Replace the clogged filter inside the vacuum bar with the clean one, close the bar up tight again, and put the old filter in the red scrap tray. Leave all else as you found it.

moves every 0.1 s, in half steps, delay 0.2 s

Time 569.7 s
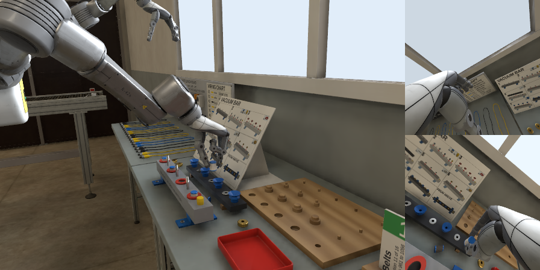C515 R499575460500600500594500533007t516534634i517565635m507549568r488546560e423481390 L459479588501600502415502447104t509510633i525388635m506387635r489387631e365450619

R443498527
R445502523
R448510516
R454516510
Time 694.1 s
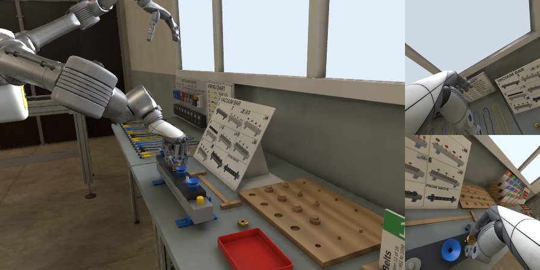C515 R474584481500600502587501450012t515531634i517569636m507548568r489547560e438514406 L460479588501600502415502447104t509510633i525388635m506387635r489387631e365448620

Rt500509498
R497498499500500500500t500509497
Rt500509497
R496498501t500510497i501485495
Rt500510497
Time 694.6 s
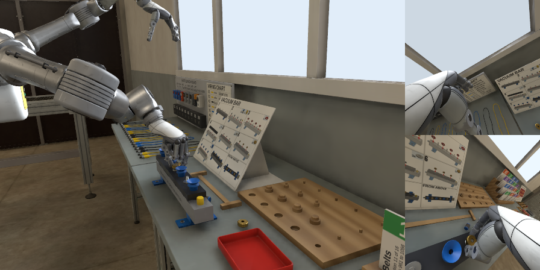C515 R474584481500600502586501449012t515530634i517568635m507548568r489547560e438515406 L459479588501600502415502447104t509510633i525388635m506387635r489387631e365448620

Rt500509498i501487496
Rt500504499i501494499
Rt500501500i501500500
Rt500499500i501501500
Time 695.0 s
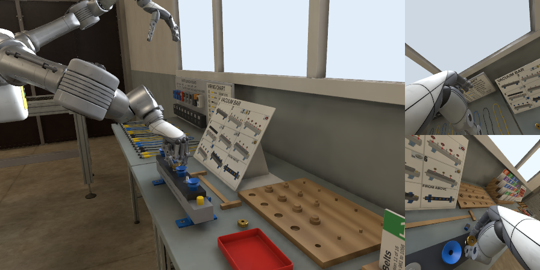C515 R474584481500600502586501449012t515530633i516568635m507548568r489547560e438515407 L459479588501600502415502447104t509510633i525388635m506387635r489387631e365448620

hold
Rt500499500i500500499
Rt500498500i500501500
Rt499496500i500504500
hold
Rt500499500i500503500m500500501r500499501
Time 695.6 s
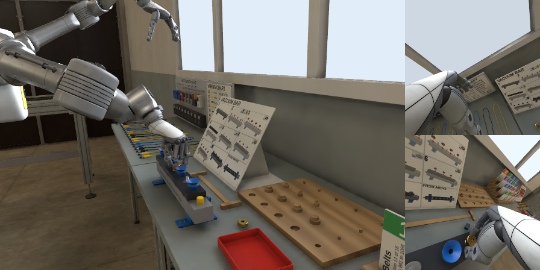C515 R474584481500600502586501449017t515527633i517572636m507548568r489547560e438515407 L459479588501600502415502447104t509510633i525388635m506387635r489387631e365448620

Ri499503500m500499506r500498505
R498498501500490500500t500500501m500498508r500499506
R496498501498476501500t500499501m500498508r500499506
R494498499498456501500m500500506r500499506
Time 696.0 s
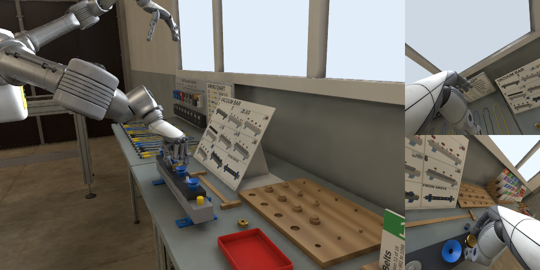C515 R474584481500600502587501451020t515526634i516576636m507547573r489545565e438514406 L459479588501600502415502447104t509510633i525388635m506387635r489387631e365448620

R494498499500440500500m500500502
R496498498502428499500m500501502r500499503
R497496499502416499500m500501502
R497496499502408499500e464426455
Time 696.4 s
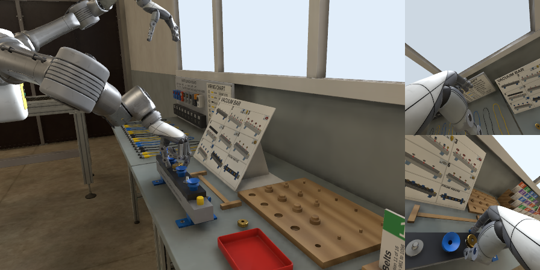C515 R473584481499600500599501488021t514525634i516577636m507546578r489544570e433507399 L459479588501600502415502447104t509510633i525388635m506387635r489387631e365448620

R497498499503404501500
R497498499503404501500
R497498499503406501500
R497496499503414501500
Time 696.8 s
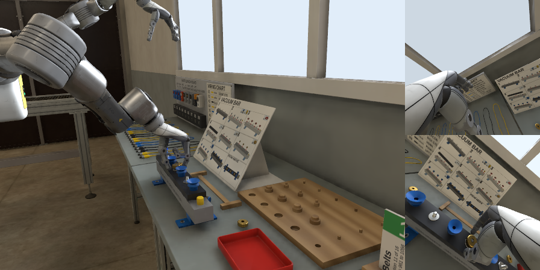C515 R473584481499600499586502552021t514525634i516577636m507547580r490543571e427493392 L459479588501600502415502447104t509510633i525388635m506387635r489387631e365448620

R499496498503424501500
R500496500503438501500
R498494501503454501500
R497494502501472502500
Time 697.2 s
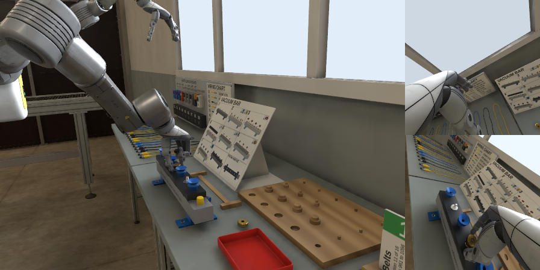C515 R473584481499600499546501589021t514525634i516577636m507547580r490543571e428485393 L459479588501600502415502447104t509510633i525388635m506387635r489387631e365448620

hold
hold
hold
Rt500502500i500499500
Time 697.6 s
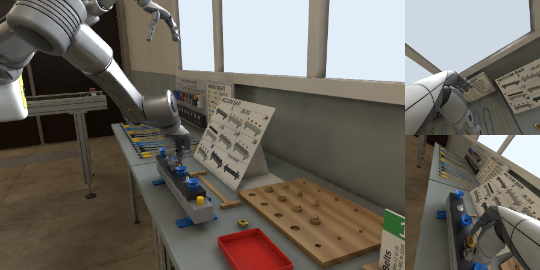C515 R473584481499600499535501594021t514525634i516577636m507547580r490543571e429481395 L459479588501600502415502447104t509510633i525388635m506387635r489387631e365448620

Rt501505500i500495500
Rt501506500i500494500
Rt501505500i500494500
R496498501t500500499i500494500
Ri500494500
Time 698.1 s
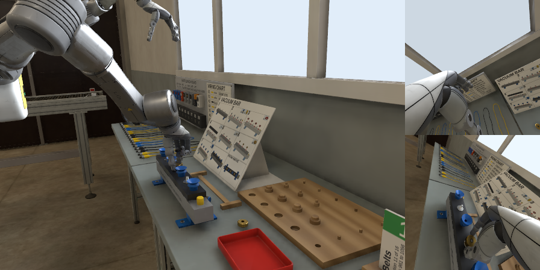C515 R473584481498600499535501594015t515528635i516572636m507547580r490543571e430481395 L459479588501600502415502447104t509510633i525388635m506387635r489387631e365448620

Ri500496500
Rt501507499i501495498
Rt501513498i501491497m500500497r500500497
Rt502517496i502487495
Rt501516496m500500496r500500497
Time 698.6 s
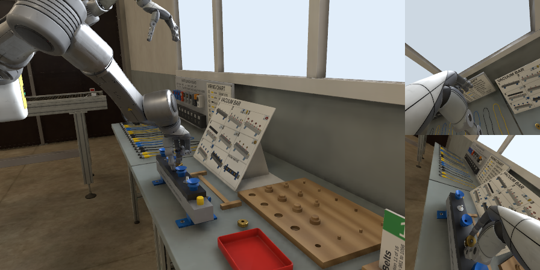C515 R473584481498600499535501594013t515529634i517568635m507547579r490543570e429481395 L459479588501600502415502447104t509510633i525388635m506387635r489387631e365448620

R496498501499510498500t501515497i502486496m500500497r500500497
R497498502499524498500t501515497m500500497r500500497
R496498501500542500500t501515496m500500497r500500497
R497500499500558500500t501515496m500500497r500501497
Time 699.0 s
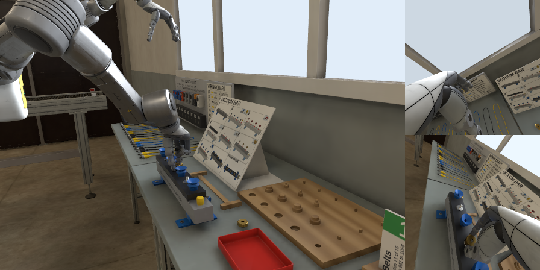C515 R473584481499600499542502591012t515530634i516568635m507548575r490543566e428483394 L459479588501600502415502447104t509510633i525388635m506387635r489387631e365448620

R497500499502574499500t501515496m500500497r500501497
R497498502502584499500t501514496m500500497r500501497e501548497
R497498502501592497500t501514496m500500497
R497500502499596498500t501514496m500500497r500501498
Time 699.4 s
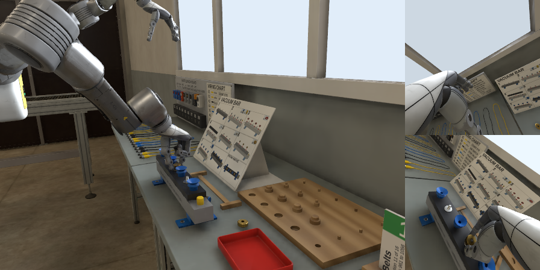C515 R473584481498600500579502561012t515530634i516569636m507548571r490544562e426491391 L459479588501600502415502447104t509510633i525388635m506387635r489387631e365448620

R497500502499596498500t501514496m500501497e535570537
R494498502499594498500t501514496r499502499
R495498503497586499500t501514496
R495498503498576501500t501514496
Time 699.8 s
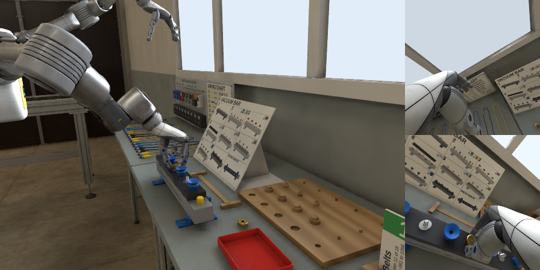C515 R474584481499600502600501498012t515531634i516569636m508549568r489546560e432503397 L459479588501600502415502447104t509510633i525388635m506387635r489387631e365448620

R495498503498562501500t500513497e532548551
R495498503496546501500t500513497
R495498503496528501500t500513497
Rt500513496
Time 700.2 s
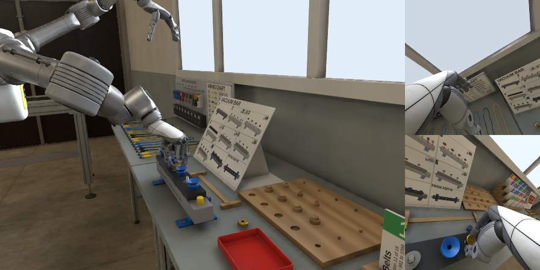C515 R474584481500600502589501454012t515531634i516569636m508549567r489547560e437513405 L459479588501600502415502447104t509510633i525388635m506387635r489387631e365448620

Rt500513496
Rt500513497
Rt500511497i502486495
Rt500505499i501494498
Rt500500499i500500501
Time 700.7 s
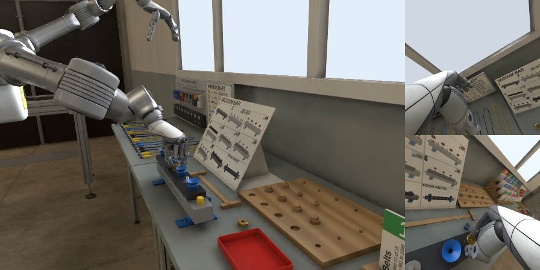C515 R474584481500600501586500450012t515531634i516570635m508549567r489547560e438514407 L459479588501600502415502447104t509510633i525388635m506387635r489387631e365448620

Rt500499500i500501500
Rt500499500
Rt500499500i500500499
Rt500498500i500501500
R497498499t499494500i500505500m500499502r500499502
Rt499495500i500506499m500499506r500498505
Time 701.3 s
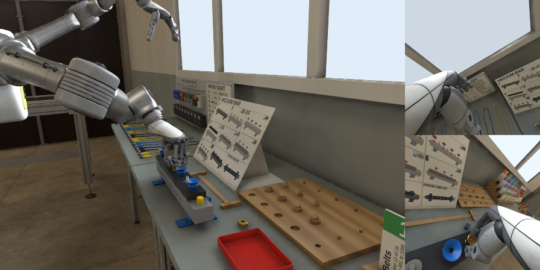C515 R473584481500600501587501450015t515529634i516573636m508549567r489547560e438514407 L459479588501600502415502447104t509510633i525388635m506387635r489387631e365448620

Ri500504499m499499506r500499506
Ri500501500m499500507r500499506
R497498499500490500500i500499500m499500506r501499505
R497498499500476500500m500500502r501498504
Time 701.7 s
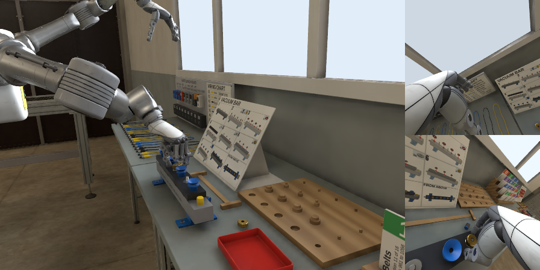C515 R473584481499600501587501450022t514525634i516578635m507547574r489545566e438514407 L459479588501600502415502447104t509510633i525388635m506387635r489387631e365448620

R497498499500458500500m500500502r500499503
R497498499502442499500i500499500m500500502
R497496499502426499500r500500501
R497496499500416500500m500500502
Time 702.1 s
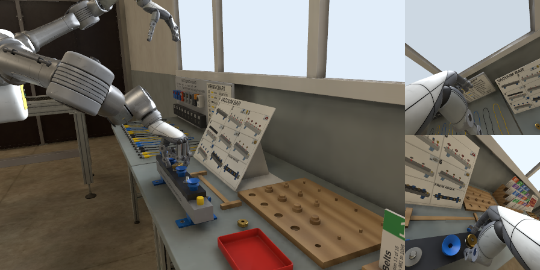C515 R474584481499600500597501475022t514524634i516577635m507547578r489543571e435509401 L459479588501600502415502447104t509510633i525388635m506387635r489387631e365448620

R497496499501408502500m500500502e466426458
R497496499503404501500
R497496499503404501500
R497498499503406501500
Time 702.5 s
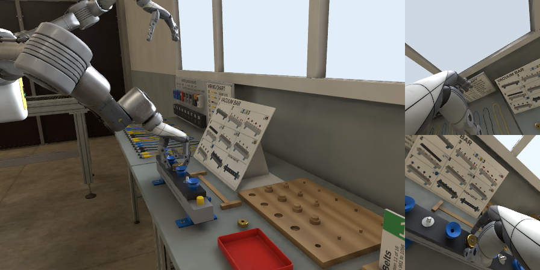C515 R473584481499600499593502537022t514524634i516577635m507547580r489543571e428496393 L459478588501600502415502447104t509510633i525388635m506387635r489387631e365448620

R497496499503414501500
R497496499503424501500
R498496501503438501500
R499494503503454501500
